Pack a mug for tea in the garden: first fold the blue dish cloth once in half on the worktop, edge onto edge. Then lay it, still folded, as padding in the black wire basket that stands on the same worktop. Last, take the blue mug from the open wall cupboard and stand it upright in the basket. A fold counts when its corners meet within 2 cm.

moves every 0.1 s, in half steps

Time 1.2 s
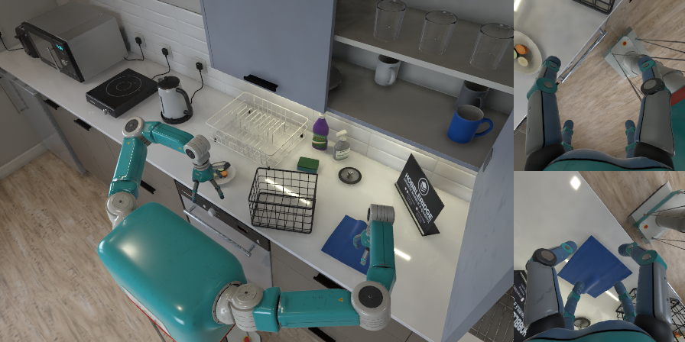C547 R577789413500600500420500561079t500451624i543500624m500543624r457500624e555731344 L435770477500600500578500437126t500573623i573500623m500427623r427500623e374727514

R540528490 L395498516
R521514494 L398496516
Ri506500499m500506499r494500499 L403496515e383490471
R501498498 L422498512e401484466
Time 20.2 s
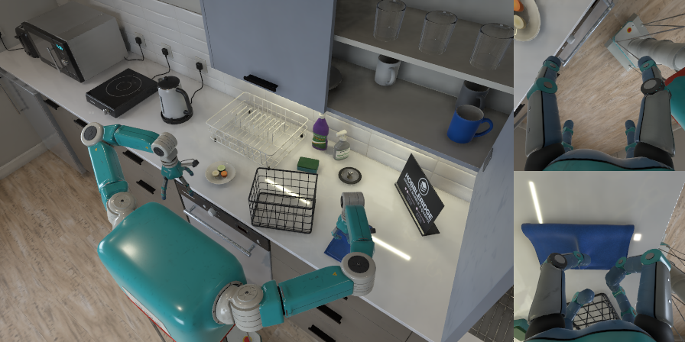C547 R564810443500600500401500484036t500475620i519500591m500524619r481500591e554745372 L406769482500600499578500437126t500573623i573500623m500427623r427500623e338724506

R490524481500440500500m500505504
R490522481500440500500m500504503
R490522481500440500500
R490522481500444500500
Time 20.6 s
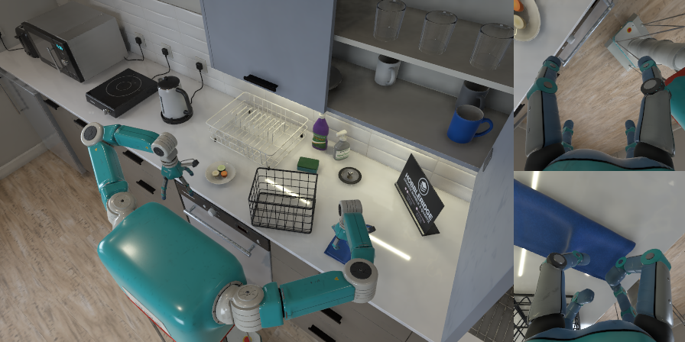C547 R562815440500600500418500443043t500473621i519500591m500529623r481500591e555747368 L406769482500600499578500437126t500573623i573500623m500427623r427500623e338724506

R491522482500448500500
R493522486500460500500
R494524492500476500500
R495522496500488500500
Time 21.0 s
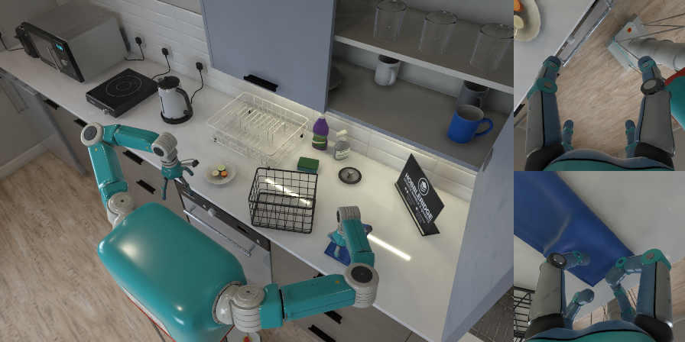C547 R560821437500600500439500421043t500473621i519500591m500530623r481500591e555749366 L406769482500600499578500437126t500573623i573500623m500427623r427500623e338724506

R498522499
R501522498
R498522499
R498514499
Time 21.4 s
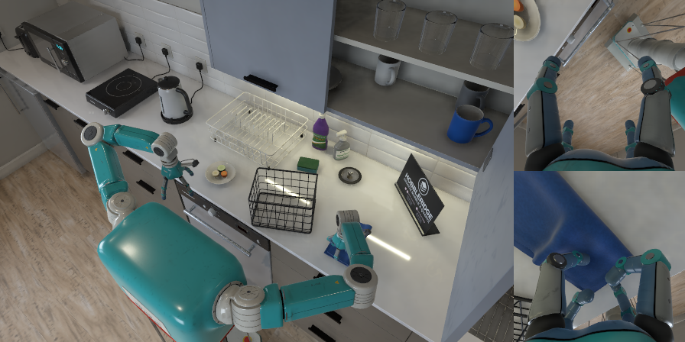C547 R560826437500600500440500420043t500473621i519500591m500530623r481500591e555752366 L406769482500600499578500437126t500573623i573500623m500427623r427500623e338724506

R498506499
hold
hold
hold
Rt500514502m500492502
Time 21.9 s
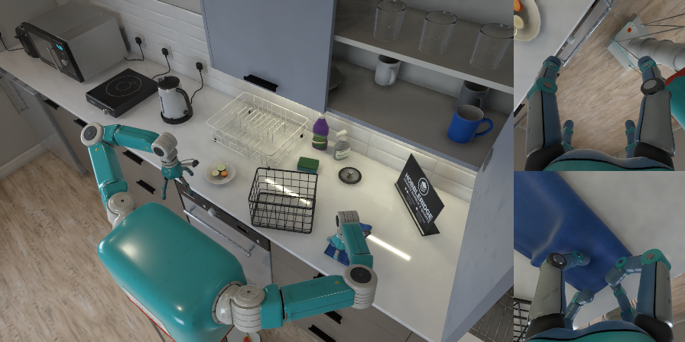C547 R560827437500600500440500420043t500473621i519500591m500529623r481500591e555753367 L406769482500600499578500437126t500573623i573500623m500427623r427500623e338724506

Rt500517500m500486498
Rt500519498m500485497
Rt500522491m500484494
Rt500518491m500485494
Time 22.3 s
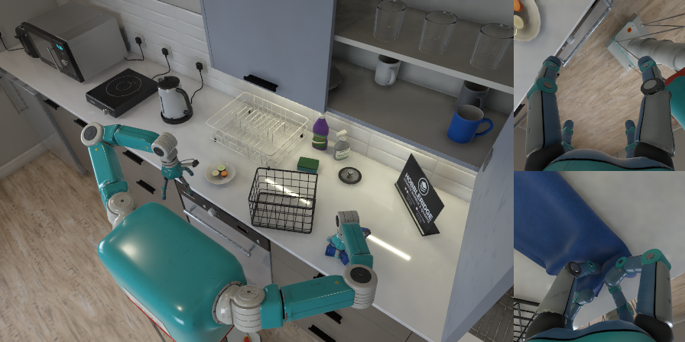C547 R560827437500600500440500420007t500496619i519500591m500516621r481500591e555753367 L406769482500600499578500437126t500573623i573500623m500427623r427500623e338724506

Rm500486494
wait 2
Rt500511493m500485494
hold
Rm500485493
Rm500484493
R500494500m500484492
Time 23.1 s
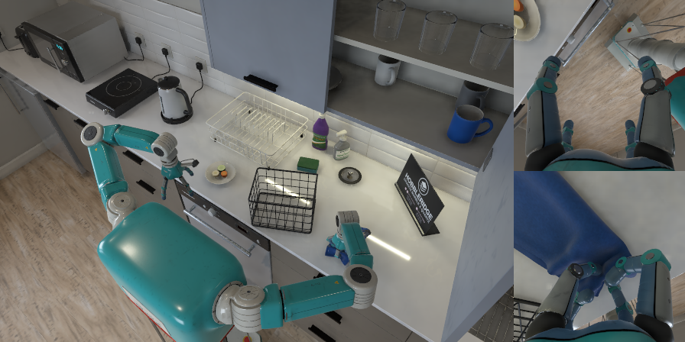C547 R560827437500600500440500420006t500496621i519500591m500515622r481500591e555753367 L406769482500600499578500437126t500573623i573500623m500427623r427500623e338724506

R505480504
R506462508
R508450509500498500500
R507444511500496500500
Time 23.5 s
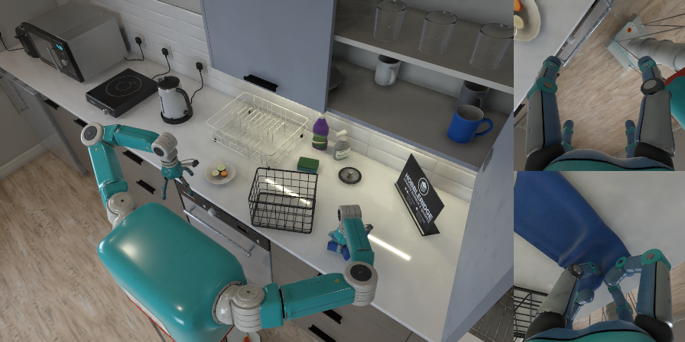C547 R562819439500600500441500420006t500496621i519500591m500515622r481500591e555750367 L406769482500600499578500437126t500573623i573500623m500427623r427500623e338724506

R506436508500492500500
R506428508500484500500
R505412507500474500500
R503398505500466500500
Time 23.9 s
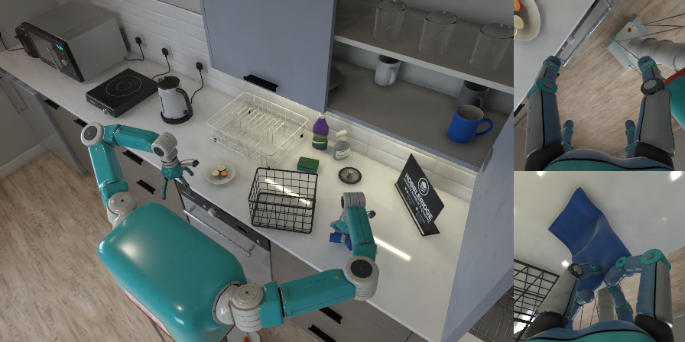C547 R563803441500600500453500412006t500496621i519500591m500515622r481500591e555743368 L406769482500600499578500437126t500573623i573500623m500427623r427500623e338724506

R503390505500462500500
R503390505500460500500e494450508
R503390505498460499500e490446512
R503390505498462499500
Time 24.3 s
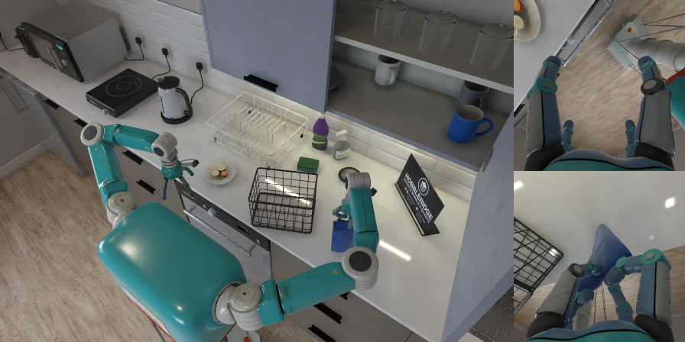C547 R564780442500600500480500402005t500497620i519500591m500515622r481500591e553732370 L406770482500600499578500437126t500573623i573500623m500427623r427500623e338724506

R502392504500462500500
R503390505500460500500
R503390505500460500500
R497392510500458500500
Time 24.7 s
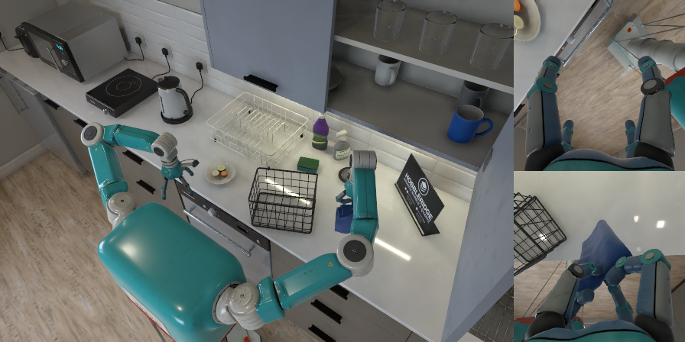C547 R565757444500600500509500400005t500497620i519500591m500515622r481500591e550723374 L406769482500600499578500437126t500573623i573500623m500427623r427500623e338724506

R483400517502454501500e469442534
R470410527502452501500e460436532
R453426536504452498500e463450537
R437446546506450500500e468472538
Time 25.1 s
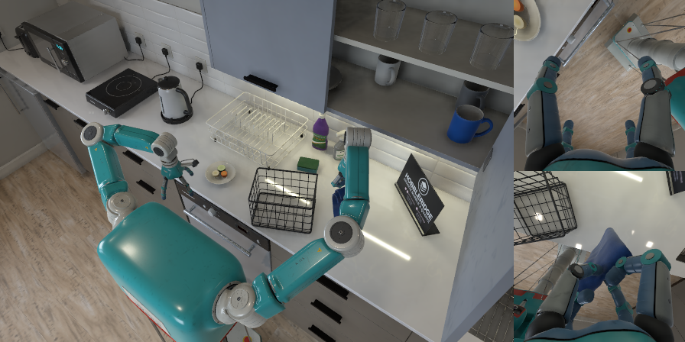C547 R557740451500600502543502410005t500497620i519500591m500516622r481500591e543711381 L406769482500600499578500437126t500573623i573500623m500427623r427500623e338724506

R423470553507452501500
R417484558507454501500
R413494560507456501500
R410496560509458502500
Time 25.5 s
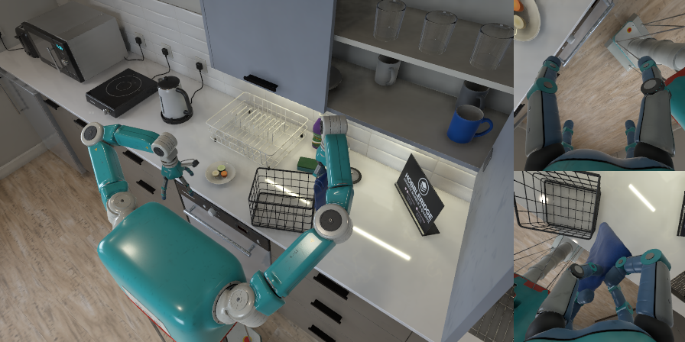C547 R542737462497600506568506427005t500497620i519500591m500516622r481500591e537709390 L406769482500600499578500437126t500573623i573500623m500427623r427500623e338724506

R411500558509460502500
R413500560509460502500
R413500560507458501500
R411498558507458501500
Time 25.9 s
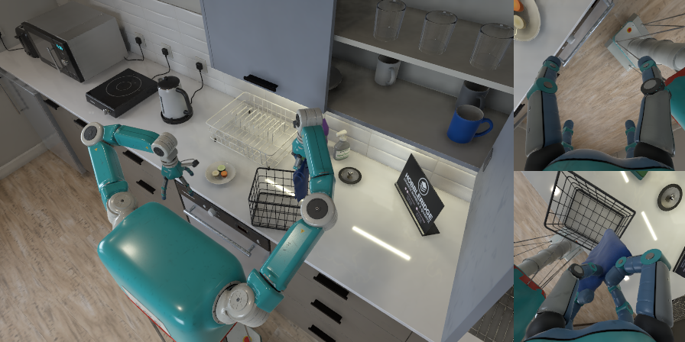C547 R521738476493599511589511455005t500497620i519500591m500515622r481500591e528710401 L406769482500600499578500437126t500573623i573500623m500427623r427500623e338724506

R415498557507460501500
R423498550507464501500
R441498539506472502500
R461498525504482501500
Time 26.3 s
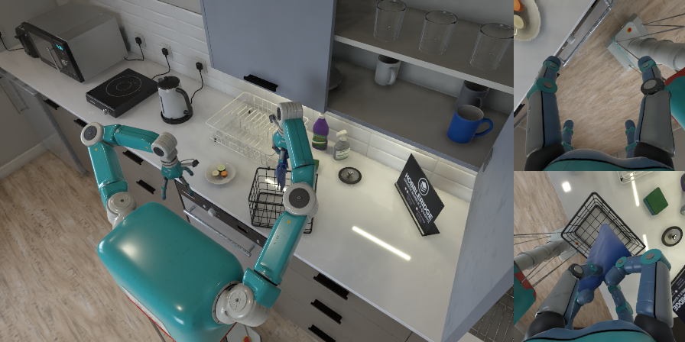C547 R507738486489599513596514476005t500497620i519500591m500515622r481500591e517710411 L406769482500600499578500437126t500573623i573500623m500427623r427500623e338724506

R482498511
R495498503502498501500
R498498499
hold
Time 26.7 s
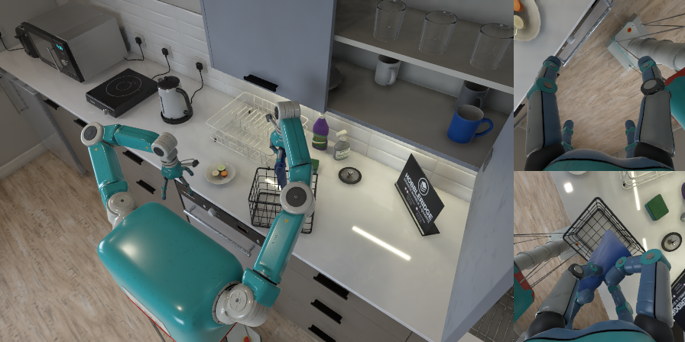C547 R505738487488598513597514480005t500497620i519500591m500515622r481500591e515711412 L406769482500600499578500437126t500573623i573500623m500427623r427500623e338724506

R500496497
hold
hold
hold
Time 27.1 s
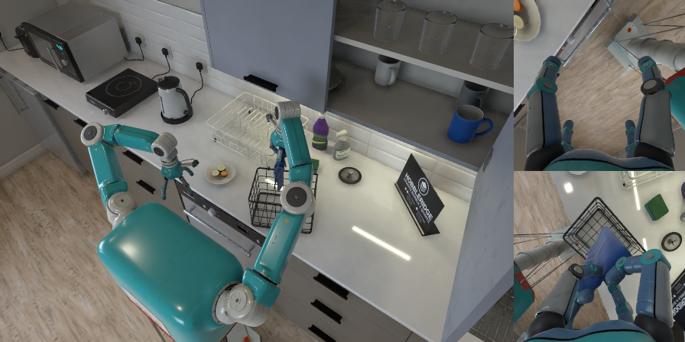C547 R505738487488598513597515479005t500497620i519500591m500515622r481500591e515711412 L406769482500600499578500437126t500573623i573500623m500427623r427500623e338724506

hold
hold
hold
hold
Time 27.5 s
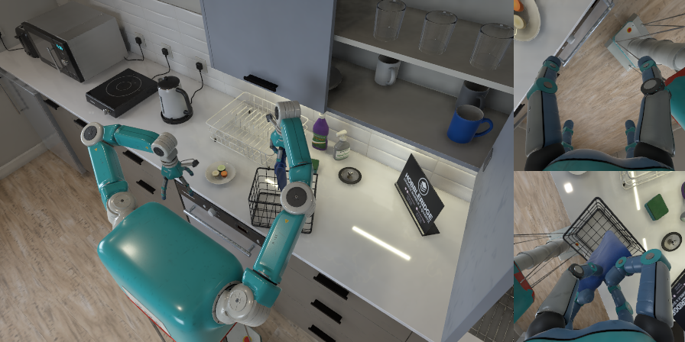C547 R505738487488598513597514479005t500497620i519500591m500515622r481500591e515711412 L406769482500600499578500437126t500573623i573500623m500427623r427500623e338724506

hold
hold
hold
hold
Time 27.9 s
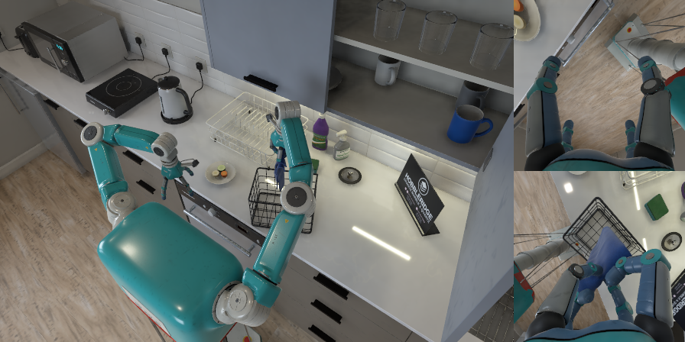C547 R505738487488598513597514479005t500497620i519500591m500515622r481500591e515711412 L406769482500600499578500437126t500573623i573500623m500427623r427500623e338724506

hold
hold
hold
hold
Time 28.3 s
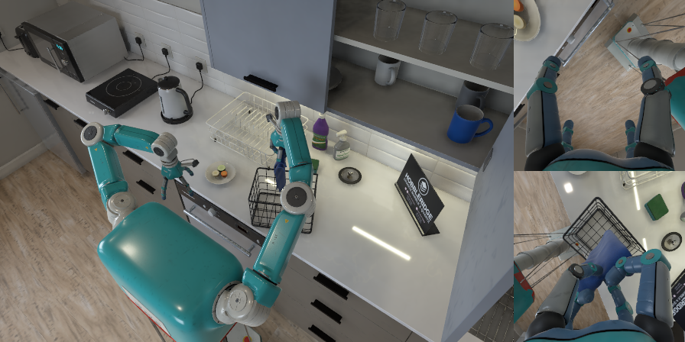C547 R505738487488598513597514479005t500497620i519500591m500515622r481500591e515711412 L406769482500600499578500437126t500573623i573500623m500427623r427500623e338724506

hold
hold
hold
hold
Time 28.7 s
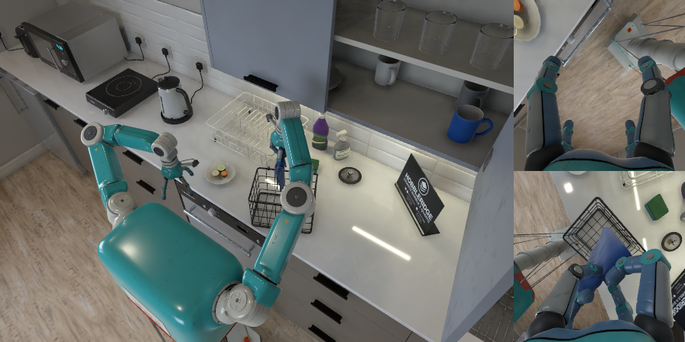C547 R505738487488598513597514479005t500497620i519500591m500515622r481500591e515711412 L406769482500600499578500437126t500573623i573500623m500427623r427500623e338724506

hold
hold
hold
hold
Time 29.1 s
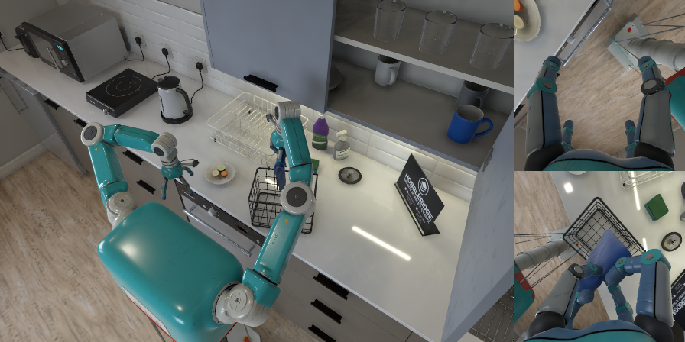C547 R505738487488598513597514479005t500497620i519500591m500515622r481500591e515711412 L406769482500600499578500437126t500573623i573500623m500427623r427500623e338724506

hold
hold
hold
hold
hold
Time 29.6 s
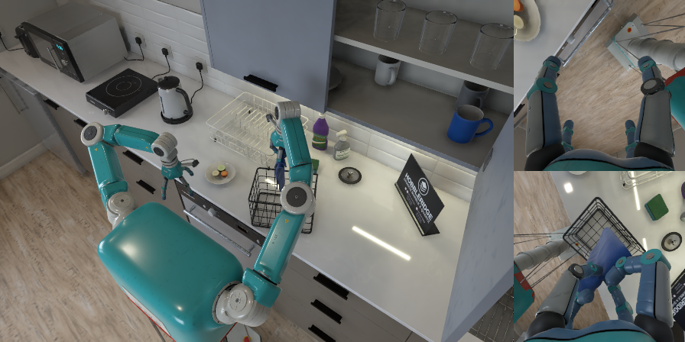C547 R505738487488598513597514479005t500497620i519500591m500515622r481500591e515711412 L406769482500600499578500437126t500573623i573500623m500427623r427500623e338724506

R490516502499500502500
R480538504497500503500
R472560508496500505500
R468570510496502505500
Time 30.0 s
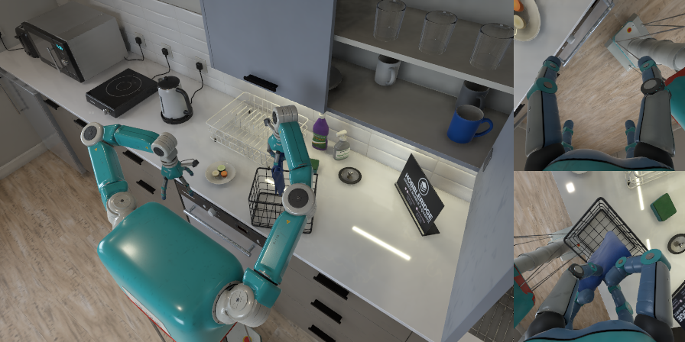C547 R501745488486598512596516479005t500497620i519500591m500515622r481500591e517715413 L406769482500600499578500437126t500573623i573500623m500427623r427500623e338724506

R463576510496502507500
R463576510496502507500
R463576510496500507500
R463576510496500507500
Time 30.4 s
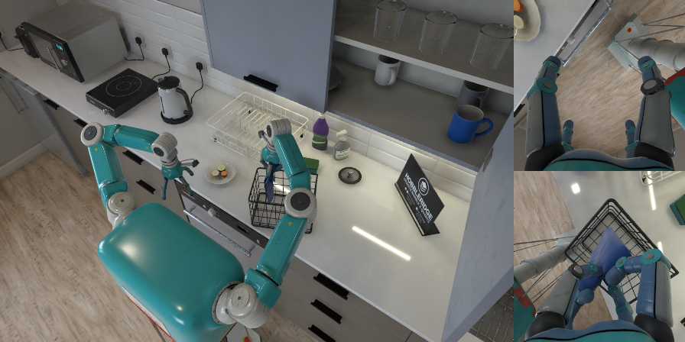C547 R493762491481598509595520477005t500497620i519500591m500515622r481500591e518724416 L406769482500600499578500437126t500573623i573500623m500427623r427500623e338724506

R465576510495502506500
R469576508496502505500
R483576504497502500500
R500576500497502495500
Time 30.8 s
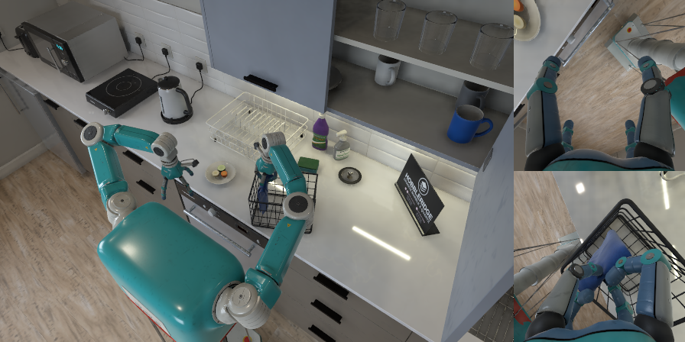C547 R487779492479598506594522475005t500497620i519500591m500515622r481500591e516733419 L406769482500600499578500437126t500573623i573500623m500427623r427500623e338724506

R517572496495500490500
R528568492498500487500
R535566490497500485500
R537564490496500483500
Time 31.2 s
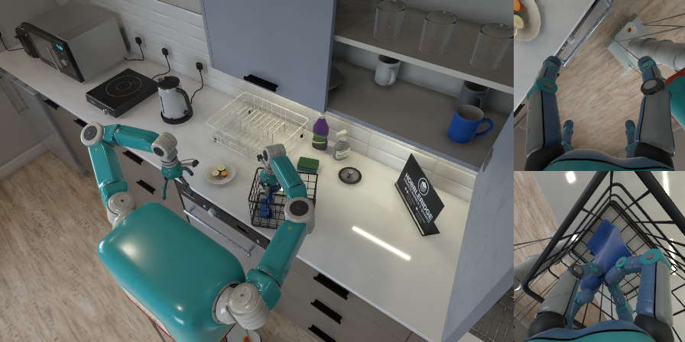C547 R493795491487599503596513474005t500498620i519500591m500516622r481500591e518740419 L406769482500600499578500437126t500573623i573500623m500427623r427500623e338724506

R540558490494500482500
R546550489496500480500
R550542487497500479500
R551534486495500478500
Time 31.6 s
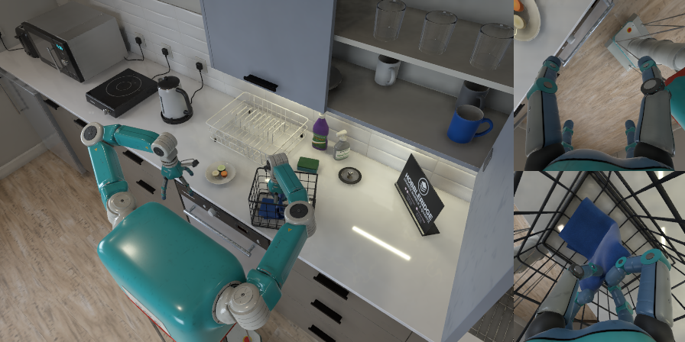C547 R503807489501600500597499474005t500498619i519500591m500516623r481500591e518744419 L406769482500600499578500437126t500573623i573500623m500427623r427500623e338724506

R551528486495500478500
R551526486494500476500
R549526486495500478500
R540528490497500479500
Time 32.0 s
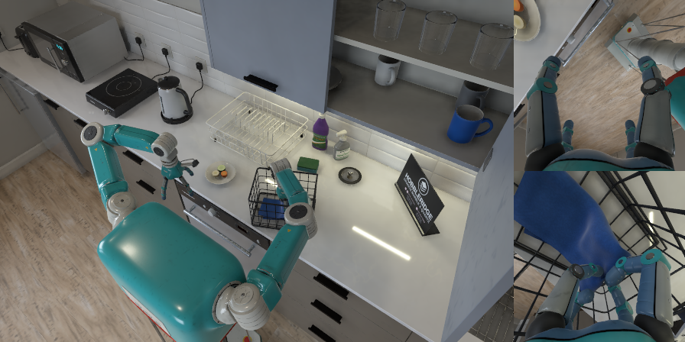C547 R514814486518598496595482475004t500499619i519500591m500516623r481500591e518746418 L406769482500600499578500437126t500573623i573500623m500427623r427500623e338724506

R524530494497500485500
R504530498498500490500
R494528500498500493500
R493524499
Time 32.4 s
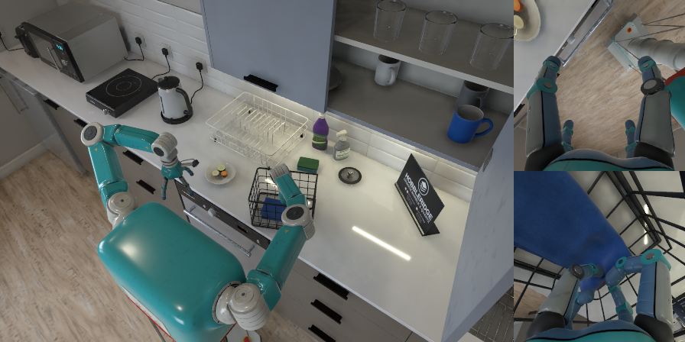C547 R517820486526596494593473475004t500499619i519500591m500516623r481500591e516749420 L406769482500600499578500437126t500573623i573500623m500427623r427500623e338724506

R496514499
R498504499
hold
hold
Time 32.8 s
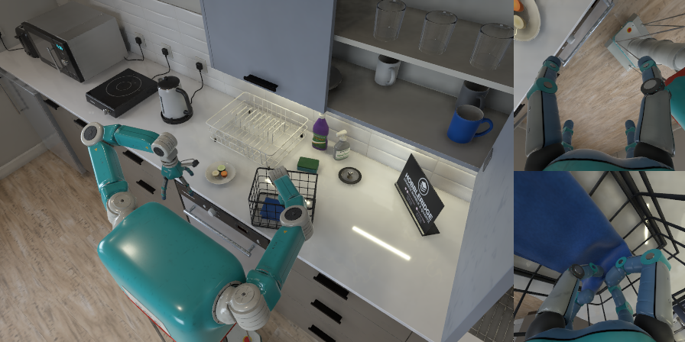C547 R517823486527596494593473475004t500499619i519500591m500516623r481500591e515751420 L406769482500600499578500437126t500573623i573500623m500427623r427500623e338724506

hold
Rt500494503m500500498
Rt500485502m500510500
Rt500485502m500510500
Rt500485501m500509501
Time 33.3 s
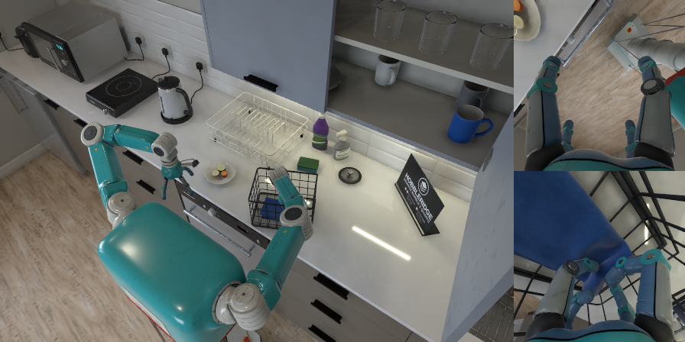C547 R517823486527596494593473475022t500487621i519500591m500523623r481500591e515751420 L406769482500600499578500437126t500573623i573500623m500427623r427500623e338724506

Rt500489499
Rm500503500
hold
hold
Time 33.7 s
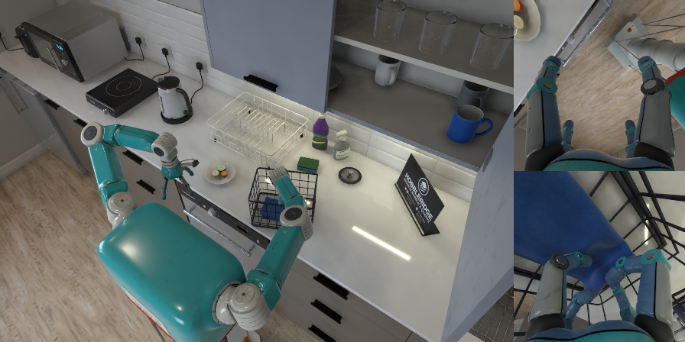C547 R517823486527596494593473475038t500477620i519500591m500528623r481500591e515751420 L406769482500600499578500437126t500573623i573500623m500427623r427500623e338724506

hold
R494480500502500504500t500499501
R489462501502500510500
R486450501504500514500t500499501
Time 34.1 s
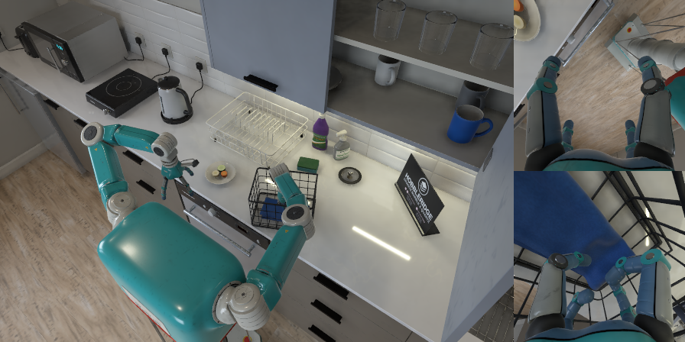C547 R515818486522597495594477475040t500476621i519500591m500528623r481500591e516749419 L406769482500600499578500437126t500573623i573500623m500427623r427500623e338724506

R484448500503500515500
R486444501502500513500
R487440502502500513500
R489424501504500511500
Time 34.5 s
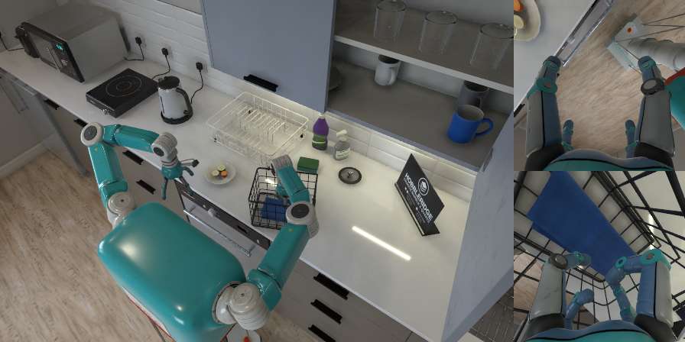C547 R513806487512599497596487474040t500475621i519500591m500528623r481500591e520743418 L406769482500600499578500437126t500573623i573500623m500427623r427500623e338724506

R490408499502500510500
R490400499502500510500
R489398501502500513500
R490402499501500511500
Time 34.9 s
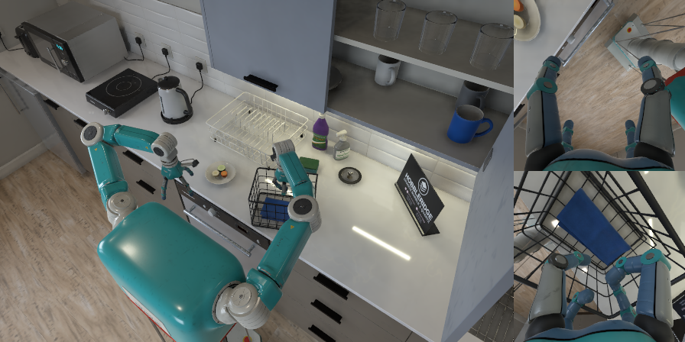C547 R510785487504600499597496474040t500475621i519500591m500528623r481500591e521733416 L406769482500600499578500437126t500573623i573500623m500427623r427500623e338724506

R490410499501500508500
R493432499502500507500
R496454499
R498478499
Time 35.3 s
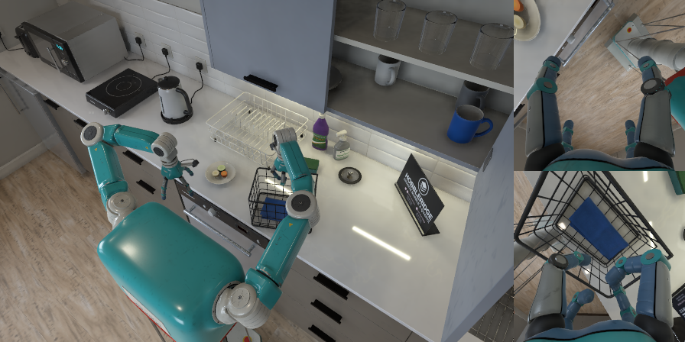C547 R509773487500600500597500474040t500475621i519500591m500528623r481500591e519726416 L406769482500600499578500437126t500573623i573500623m500427623r427500623e338724506

hold
hold
R498496499
Rt500491501m500492500
Rt500490501m500492502
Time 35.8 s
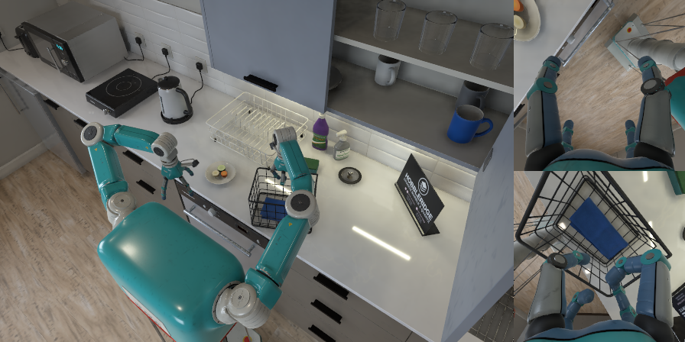C547 R509773488500600500597500474041t500471622i519500591m500525623r481500591e519726416 L406769482500600499578500437126t500573623i573500623m500427623r427500623e338724506

R498498499t500492500m500484494
Rm500482492
Rm500483491
Rm500486493
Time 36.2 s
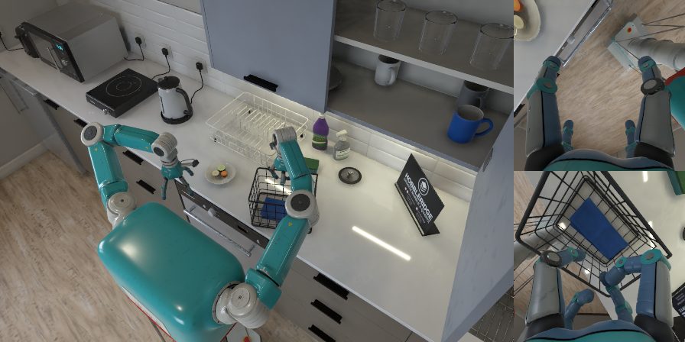C547 R509773488500600500597500474030t500466621i519500591m500509617r481500591e519726416 L406769482500600499578500437126t500573623i573500623m500427623r427500623e338724506

Rt500499500m500488494
Rt500499501m500488494
Rm500490494
hold
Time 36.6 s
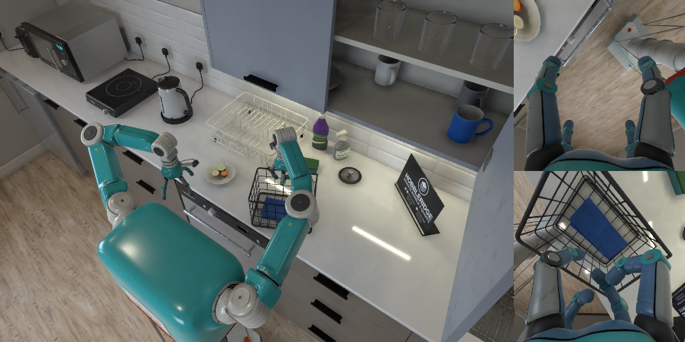C547 R509773488500600500597500474017t500465622i519500591m500495610r481500591e519726416 L406769482500600499578500437126t500573623i573500623m500427623r427500623e338724506

hold
R496504499499514504500t500501499m500498499
R492512501498530506500
R489522504495546506500
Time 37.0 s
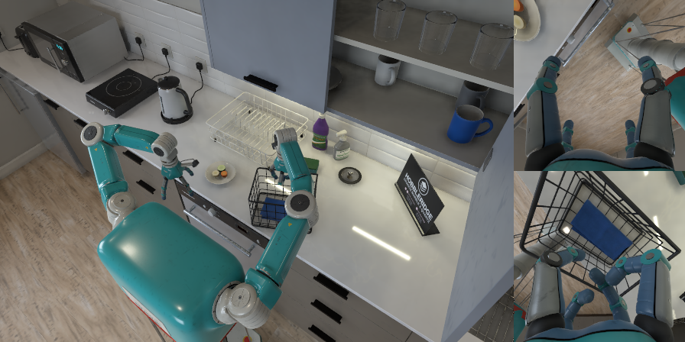C547 R508774488498600499593502464013t500465622i519500591m500491608r481500591e518727416 L406769482500600499578500437126t500573623i573500623m500427623r427500623e338724506

R486526504494556508500
R483528504494560508500
R485528506494560508500
R485528506494562508500
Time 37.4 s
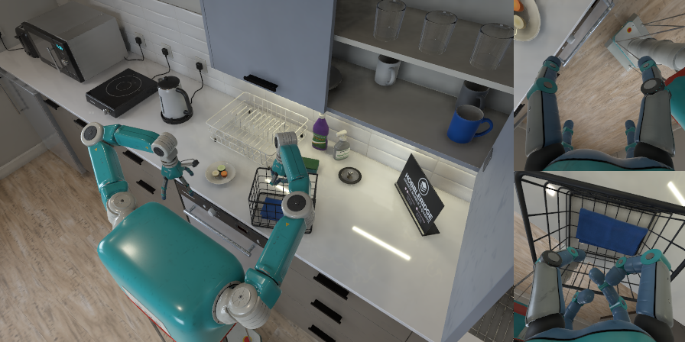C547 R505781489490599496565503424012t500466621i519500591m500491608r481500591e516731419 L406769482500600499578500437126t500573623i573500623m500427623r427500623e338724506

R486528504494562508500
R485530503495562509500
R485528503495562509500
R486528504492560509500
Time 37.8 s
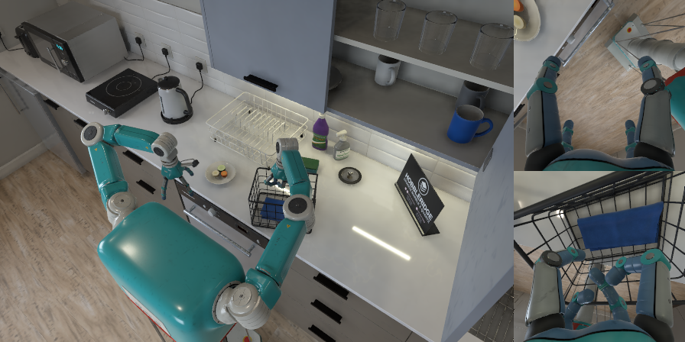C547 R502788490482598497525502403012t500466621i519500591m500491608r481500591e517735419 L406769482500600499578500437126t500573623i573500623m500427623r427500623e338724506

R485528506492560509500
R483530504494562508500
R485528503495562509500
R485530503495560509500
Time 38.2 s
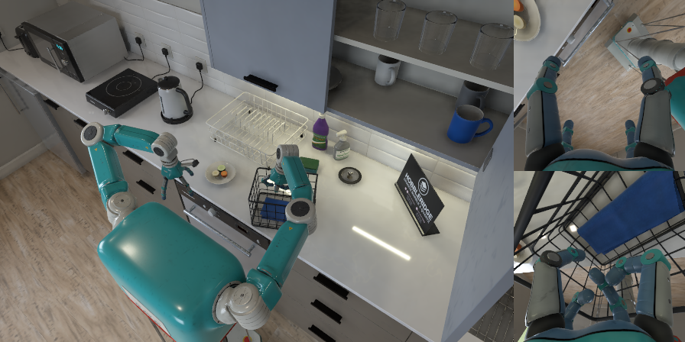C547 R498795491476597502480497402012t500466621i519500591m500491608r481500591e519739418 L406769482500600499578500437126t500573623i573500623m500427623r427500623e338724506

R485534503494558508500
R483542504495544506500
R482552503497528503500e500520500
R480556504499514502500
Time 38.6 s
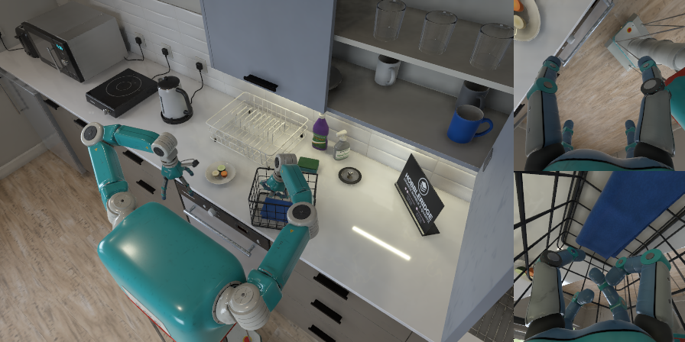C547 R495805492473596506454492412012t500466621i519500591m500491608r481500591e520744418 L406769482500600499578500437126t500573623i573500623m500427623r427500623e338724506

R482554503
R486548501
R490536502
R494518500
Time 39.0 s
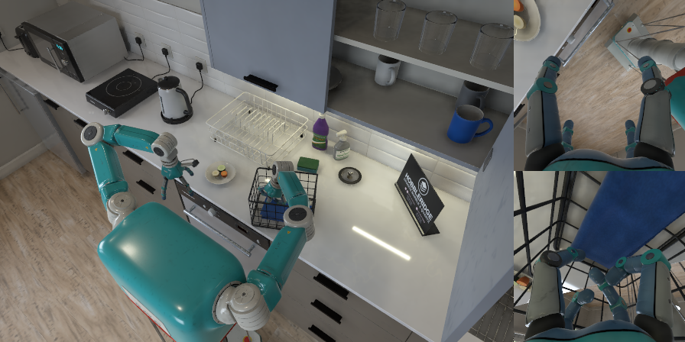C547 R492815493473596506453492412012t500466621i519500591m500491608r481500591e517749419 L406769482500600499578500437126t500573623i573500623m500427623r427500623e338724506

hold
R498498499
hold
R498500499
R499512504504500498500
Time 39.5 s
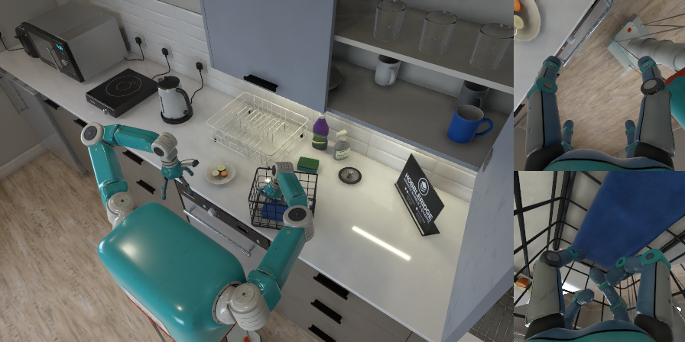C547 R492815493473596506453492412012t500466621i519500591m500491608r481500591e517750419 L406769482500600499578500437126t500573623i573500623m500427623r427500623e338724506

R499526507508500499500
R499530504508500499500
R500526503
R500520500
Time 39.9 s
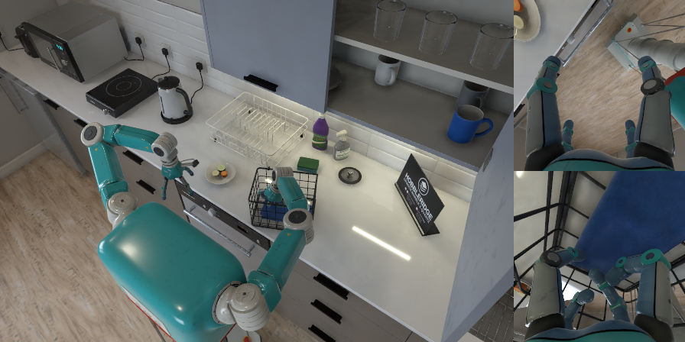C547 R492821495474596511453497412012t500466621i519500591m500491608r481500591e517753419 L406769482500600499578500437126t500573623i573500623m500427623r427500623e338724506

R498518496
R499508492497500500500
R499500486494500500500
R499496483494500500500
